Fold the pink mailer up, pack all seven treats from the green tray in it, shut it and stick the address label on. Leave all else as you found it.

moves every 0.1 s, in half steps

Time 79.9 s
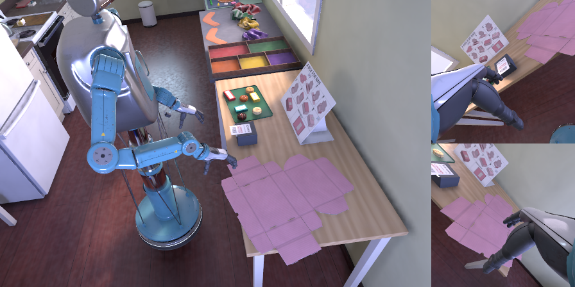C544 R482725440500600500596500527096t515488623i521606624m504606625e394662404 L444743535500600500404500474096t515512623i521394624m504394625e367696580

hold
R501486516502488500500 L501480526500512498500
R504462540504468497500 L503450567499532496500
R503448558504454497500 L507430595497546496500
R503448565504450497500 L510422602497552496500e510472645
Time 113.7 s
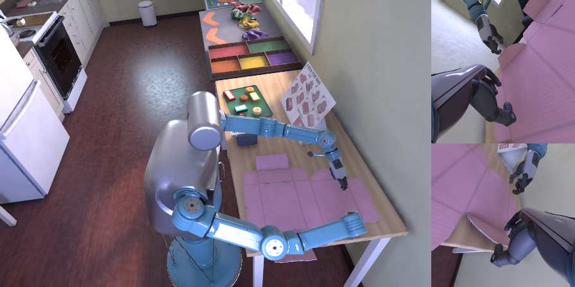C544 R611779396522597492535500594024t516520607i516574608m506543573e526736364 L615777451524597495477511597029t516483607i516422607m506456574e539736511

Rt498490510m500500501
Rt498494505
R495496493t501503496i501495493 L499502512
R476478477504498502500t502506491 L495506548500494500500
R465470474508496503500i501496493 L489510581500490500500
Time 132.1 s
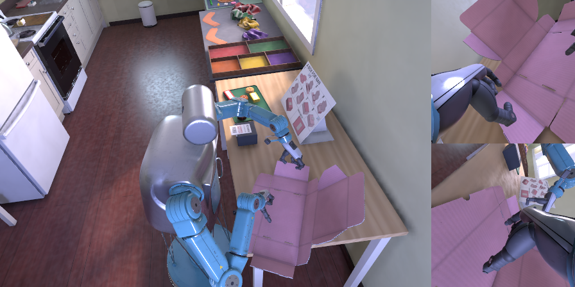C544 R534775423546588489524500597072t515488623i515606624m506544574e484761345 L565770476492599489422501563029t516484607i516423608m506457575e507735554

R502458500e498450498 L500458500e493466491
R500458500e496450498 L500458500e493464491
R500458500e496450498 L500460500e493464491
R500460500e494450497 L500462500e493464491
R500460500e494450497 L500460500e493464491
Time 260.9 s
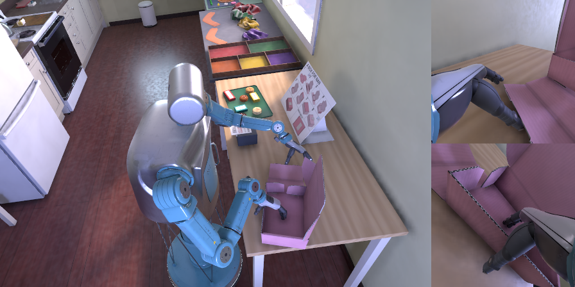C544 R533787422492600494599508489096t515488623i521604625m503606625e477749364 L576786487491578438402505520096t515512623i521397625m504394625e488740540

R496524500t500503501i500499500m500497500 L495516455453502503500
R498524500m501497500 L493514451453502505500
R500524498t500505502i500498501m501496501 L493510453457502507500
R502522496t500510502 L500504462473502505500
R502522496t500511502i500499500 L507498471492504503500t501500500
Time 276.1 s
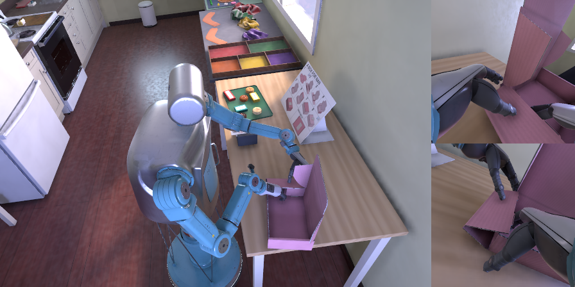C544 R538785446501595530598505482091t515489623i522597626m502593627e475752374 L568770452465561429409496541077t511486627i521394624m504394625e499740530

R491494455474476497500i500508498m502512499e519484458 L503478547498488496500t503518498
R489494451472474495500i500508498m502512499e519482454 L500494591497468494500t504524497
R490496447472478499500m502507499e515484457 L497526604497460494500t504523496
R493502439473486505500m501503499e512486463 L497560582498464496500
R498504429475492509500e512484463 L497582544500472500500
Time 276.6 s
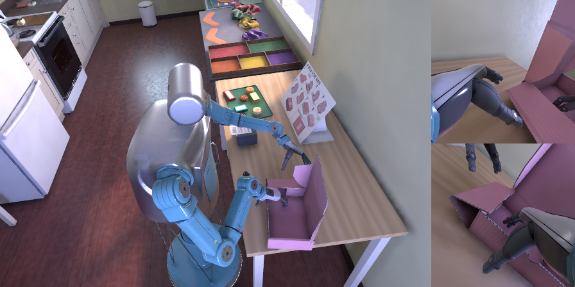C544 R535783433499600508600501500096t515488623i522605624m504606626e479748363 L569770470484561423402500521096t515508624i521394624m504394625e485740542

R500506426477494512500 L495588512500478500500
R500508442483496510500 L494568497500484500500t500501500
R499512470 L494534497
R501518490496500502500 L498510500
R502522496
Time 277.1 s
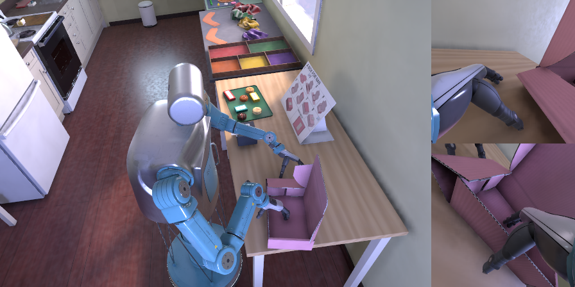C544 R535786418492599493600508503096t515488623i522605624m504606625e480746357 L568786473495561421400500506096t515512623i521394624m504394625e480744538

R502520498
R501522494
R499524494
Rm500503501
Rm500504501
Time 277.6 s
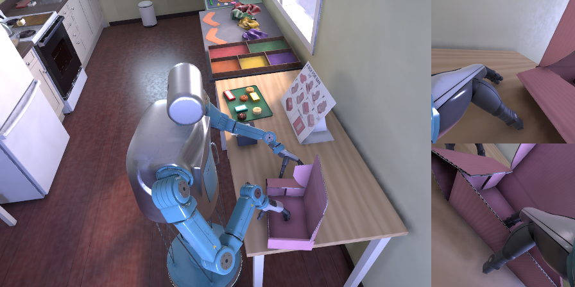C544 R536788418495600493600505503096t515488623i522605624m504604624e479746356 L568786473495561421400500506096t515512623i521394624m504394625e480744538

hold
Rm499505501
Rm499506501
Rt499500500
Rm499507501 L506502499
hold
Rm499508501
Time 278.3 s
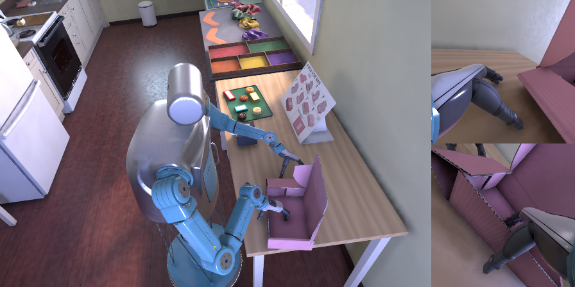C544 R536788418496600493600504503096t515488623i522605624m504604625e479746356 L568786473495561421400500506096t515512623i521394624m504394625e481744538

hold
Rm499509500
L502502496
R501522494m499510500 L504502482500502500500
Rm499510499 L506504464500504500500
Rm499510499 L507508454500504500500
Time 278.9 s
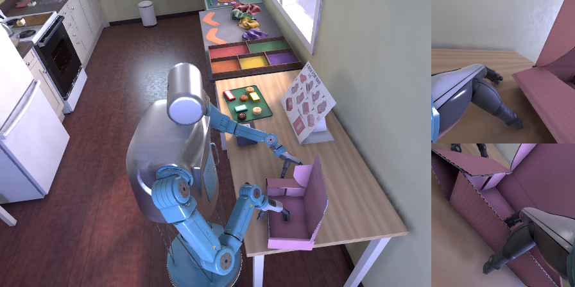C544 R536788418496600493600504503096t515488623i522605624m504604626e478746356 L568787468494561421400500508096t515512623i521394624m504394625e482745536

L507506454500504500500
Rm499511499 L505502454
L501496456
Rm499512499 L500484462
L499476472
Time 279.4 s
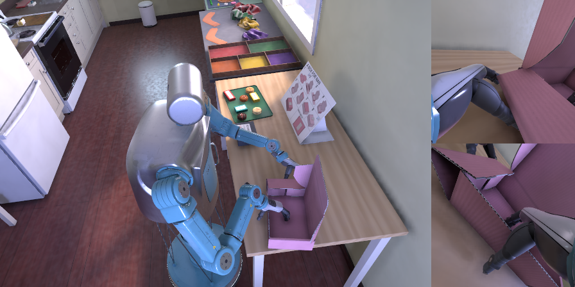C544 R536788418496600493600504503096t515488623i522605624m504608625e478746356 L568785457493561421400501510096t515512623i521394624m504394625e484747530

Rm500511498 L501470474
L501470474
Rm501504500 L503472476t502501500
Rm501500501 L500480478t503501500
Rm501497502 L502490486t504501500
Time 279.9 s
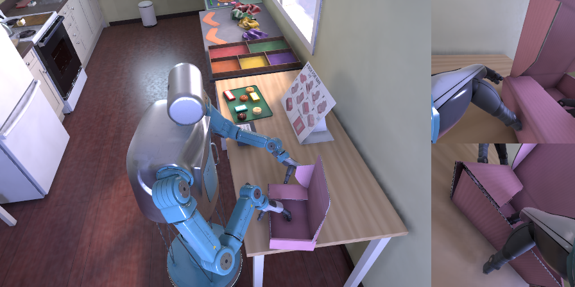C544 R536788418496600493600504503096t515488623i522606624m504616623e478746356 L568778451493561421400501510096t512512623i521394624m504394625e485748528

Rm501495502
Rt501500500i499500500m501493502 Lt505500500
Rm501491502 Lt506500500
Rm501490503 L502498498
Rm501489503 L508492497t507500501
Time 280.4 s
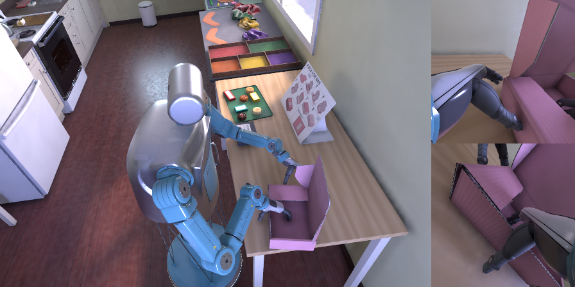C544 R536788418496600493600504503096t515488623i521606624m504614623e479746356 L568777451492561421401501510096t513513622i521394624m504394625e485748528

Rm501488503 L515484496
Rm501486504 L513480493499498506500t506498501
Rm501485504 L507482493497498510500t506497501
Rm501484504 L503486488495498510500t505496502
Rm501483504 L502492482491498509500
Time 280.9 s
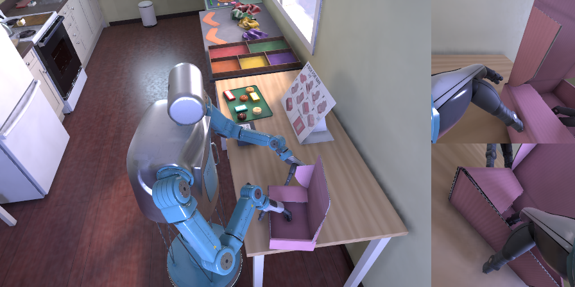C544 R537788418496600493600504503096t515488623i521606624m503612624e479746356 L570773450489559420401495510096t513514622i521394624m504394625e488747527

Rm501482503 L505498476491498511500
Ri501500500m502482503 L505502474491498511500t510495502
Rm503482503 L505508472493498511500t512494503
L505510474495496512500t514492504
Rt500501500m504484503 L502508478497496508500t516490504
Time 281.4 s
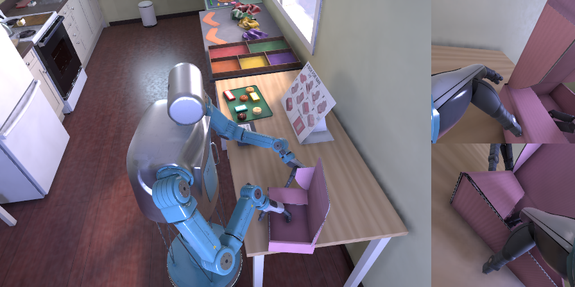C544 R537788417497600492600503502096t516487623i521606624m501605625e479746356 L571774445484553417401487511096t509518620i521394624m504394625e491747523

Rm505486502 Lt517488505
Rt499501500 L501502488t517488505
Rm506490502 Lt517488504
Lt516488504
Rt500499500m506493502 Lt516488503
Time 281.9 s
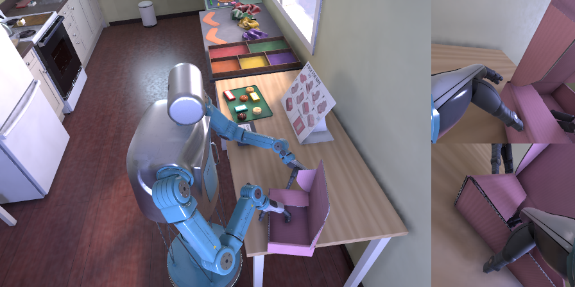C544 R537788417496600492600504501096t515488623i521606624m502601625e479746356 L571775445483553417402487511096t514513623i521394624m504394625e491747523

Rm507494502 Lt515489503
Rm507495502
Rm507496502 Lt515489503
Rm507497502
Rm506498502
Rm506499502
Rm505500502
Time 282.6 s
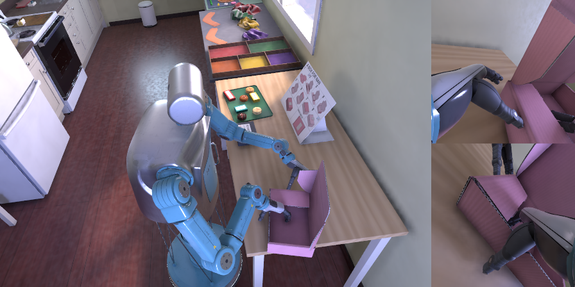C544 R537788417497600492600504501096t515487623i521606624m505602626e479746356 L571775445484553417401487511096t516509624i521394624m504394625e491747522

Lt514493502
Rm504500502 Lt514494501
Rm504501502 Lt513495501
Rm503501501 Lt513496501
Rm503502501
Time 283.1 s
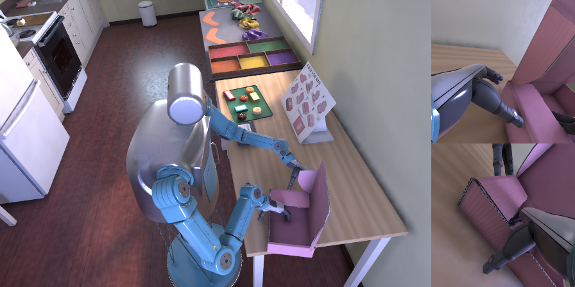C544 R536788417497600492600503501096t515487623i521606624m506604626e479746356 L571775445484553417401487511096t517509624i521394624m504394625e491747522

Lt512497501
Rm502502501
Rm502503501 L501500492498498502500t512498500
L504500496500504502500
Rm502504500 L506496501500506502500t511499500
L506490501500504502500t507500500
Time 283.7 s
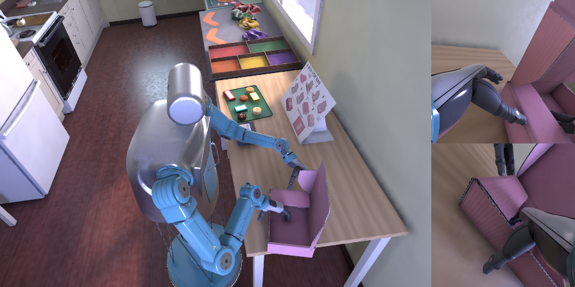C544 R536788417497600493600504502096t515487623i521606624m505605626e478746356 L571774445480552417402487515096t526508624i521394624m504394625e493746523

Rm502504500 L504486498t496502500
L505486492t490503499
Rm502504501 L503492488t490503499
L501502488t493502499
L503510490
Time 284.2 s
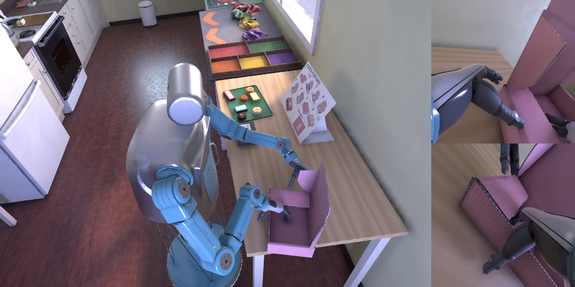C544 R536788418496600493600504502096t515487623i521606624m505605625e478746356 L571771443480552417402486515096t517512623i521394624m504394625e494746522

Rm501504501 L503516494
L502516496
Rm501505500 Lt498499500
L500510498
Lt495498501
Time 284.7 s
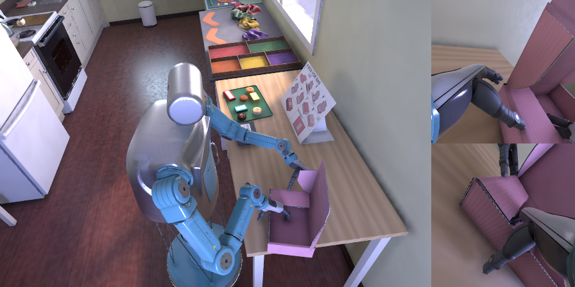C544 R536788418496600493600504502096t515487623i521606624m504606625e478746356 L572773442479552417402486515096t518514622i521394624m504394625e494746521

hold
Rm502505501 Lt494497501
hold
R498520500501502510500 L500510498t493497501
R498518504501512510500 L500514496
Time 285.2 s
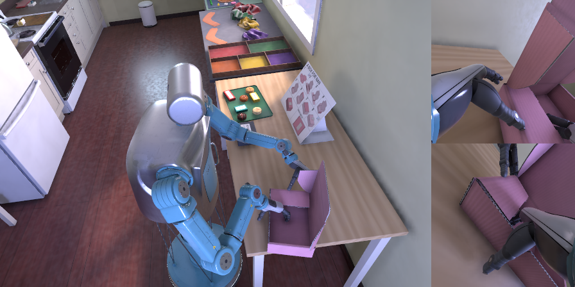C544 R536788418496600493600504501096t515487623i521606624m504606625e478746356 L572773442479552417402486515096t518514623i521394624m504394625e494746521

R498510502501520510500 L501518494500502498500t493496501
R496494485m502505500 L498520496t492495501
R493470471 L498520496t491494501
R499440476m499499500e518484480 Lt488492502
R505424488506504499500m498496500e522484486 Lt487490502
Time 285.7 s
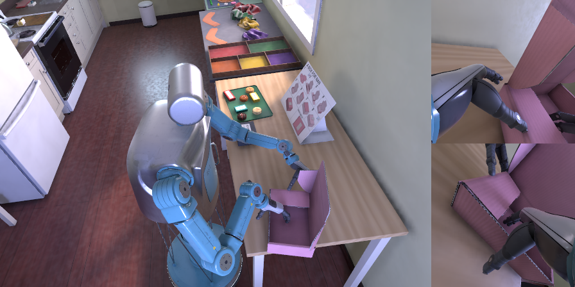C544 R534781414492600494599507493096t515487623i521606624m506611626e479746355 L572774442478551417403485517096t520517622i521394624m504394625e495746520

R522424500526512479500 Lt486489502
R534438518542516464500 Lt485489502
R539468550546510461500 Lt484488502
R537500570538500468500m500499500 Lt484487502
R523528549522498482500 Lt484487502
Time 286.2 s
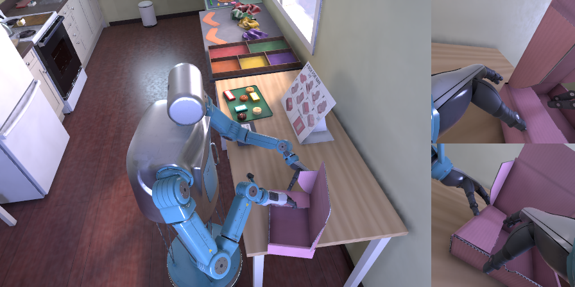C544 R543769424519595525598485484096t515488623i521606624m504607626e474748355 L572774441478551417403485517096t519515622i521394624m504394625e495746520

R510542517e486506500 Lt483487502
R504546504 Lt482486502
R504540504
R503530506 Lt482485502
R504522504 L498516500t484485502
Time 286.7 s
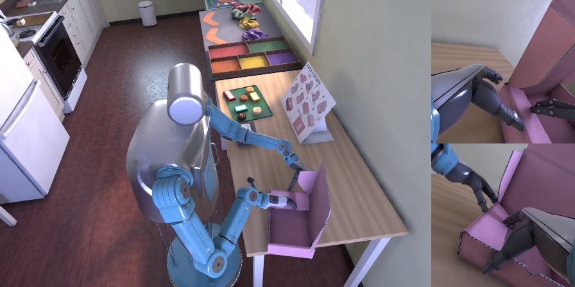C544 R545778427522593528597483484096t515486622i521606624m505607626e472749356 L572774441478551417403484516096t517514622i521394624m504394625e495746520

R502516504t500502501
R502514504t500503501
R502512504 Lt483486501
R503512506t500504501i499499500
R503514508 Lt485486501
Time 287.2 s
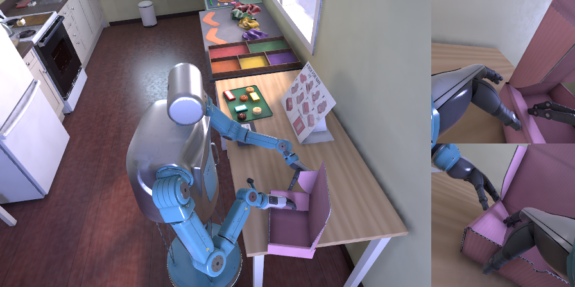C544 R545781428522593528597482484096t515488623i522607624m505606626e471750357 L572775442477552417403484517096t504505624i521394624m504394625e495746520

R503516510t500502501i499498501 Lt501499500
R498520516500500504500 Lt507507500
R500522522501500508500 Lt510510499
R499518528501500510500i500496501 Lt512510499
R499514530501500510500i501496501 Lt514508499
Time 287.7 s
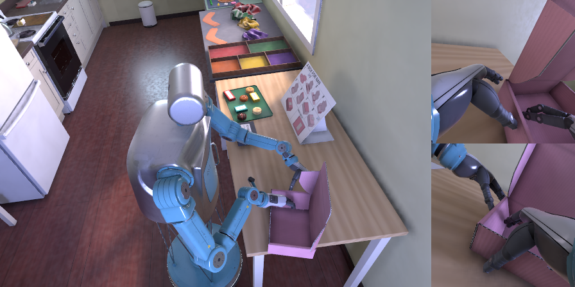C544 R545785433518594529598487483096t515489623i520607624m505606626e472751362 L572776442479552417402486516096t506508623i521394624m504394625e494746520

R498510534501498510500i501496501 Lt514507499
R496506534503498512500t501500500i502497501 Lt513505499
R491508531502498516500e518498522 Lt513504499
R489512527502496518500i504495502 Lt514502500
R490512519t500499500 L499500492500498502500t515500500
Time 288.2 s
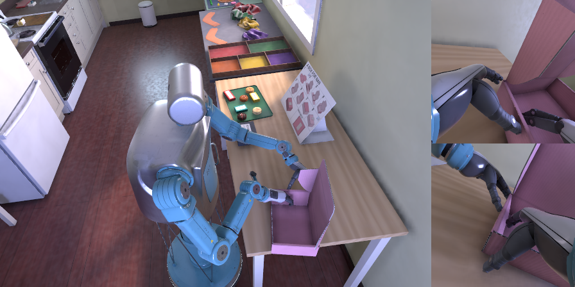C544 R543786439510595530598496481096t516489623i516611622m504607626e475751368 L572776443478553418402487517096t510516621i521394624m504394625e495746520

R493512513503494508500i506490504 Lt515498501
Ri507487505 L497498490t516496501
Ri507485505 Lt514494502
Ri508483506 Lt514493502
Ri508481506 Lt512492503
Ri508480506 Lt515491503
Rt499499500i508480506 Lt515490503
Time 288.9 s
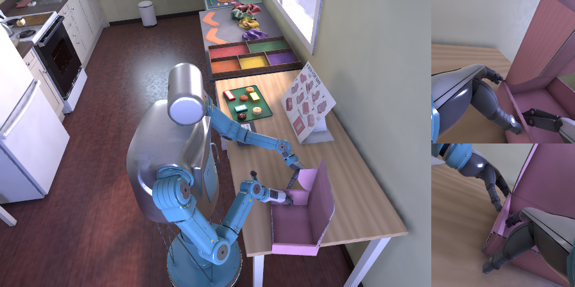C544 R544786439510595530598496480096t515487623i517609623m504606626e475751368 L572776443478553418403487518096t510515621i521394624m504394625e495746520

Ri509480506 Lt513490503
R492512515 L501498490t507490503
Ri509480505 Lt510491503
Ri510480505 Lt509491502
Lt511492502
Rt500501501i510481505
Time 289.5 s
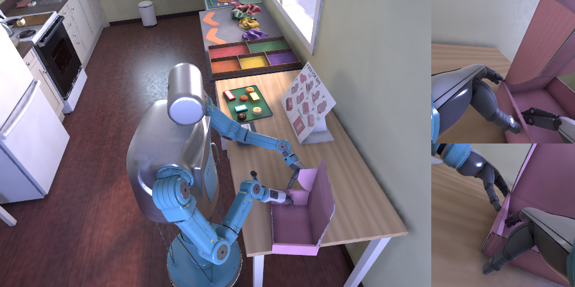C544 R544786438510595530598496479096t515487623i519608623m504606626e475751368 L571776443477553418403486519096t509514621i521394624m504394625e495746520

Ri510481505 Lt511494502
Ri510481505
Rt500503501i510480505
Lt511494502
Rt500504501
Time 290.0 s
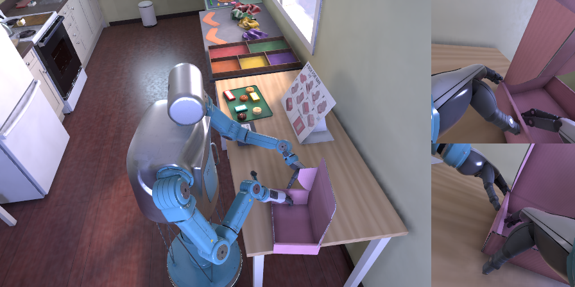C544 R544786438510595530598497479096t516487623i522609623m504606626e474751368 L572776443477553418403487518096t507516620i521394624m504394625e495746521

hold
hold
hold
Rt500498500
hold
Ri506482505
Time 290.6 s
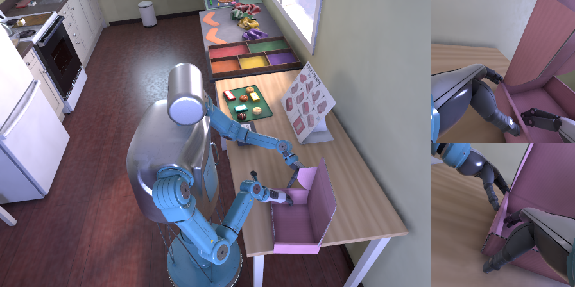C544 R544786438510595530598497479096t515488623i523607623m504606626e474751368 L572776443477553418403487518096t507517619i521394624m504394625e495746521

Ri506482504
hold
Ri505482504
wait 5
Rt500502501i505482505
Ri504482505
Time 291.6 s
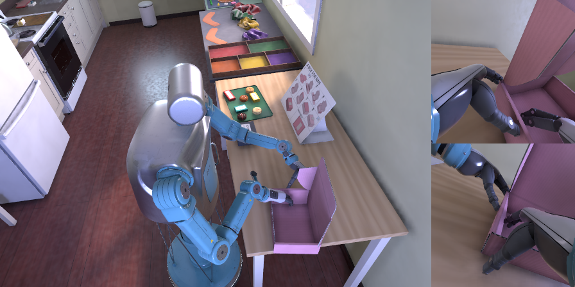C544 R544786438510595530598496479096t515487623i522608623m504606626e474751368 L572776443477553418403487518096t507517619i521394624m504394625e495746521

hold
hold
hold
hold
R495506513501488508500 L498508500498486500500
R495502512501484508500 L497514508498480500500
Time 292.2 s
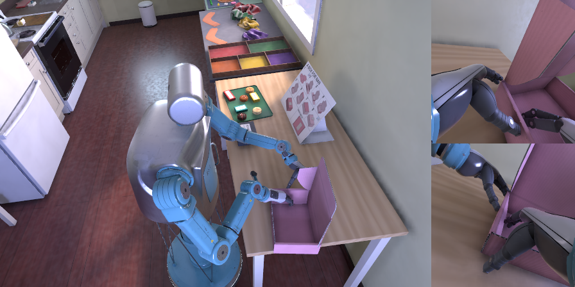C544 R544786438508595530598497481096t515488623i521607624m504606626e475751368 L572777444481552417402487515096t510517620i521394624m504394625e494746521

R497498510501482506500 L498518504500484502500
R499496510501482506500t500501500i505482504 L500518496t506491503
R498498514501484506500 Lt505491503
R498502520t500501500 L501508490t503490503
R495504524 Lt502490503
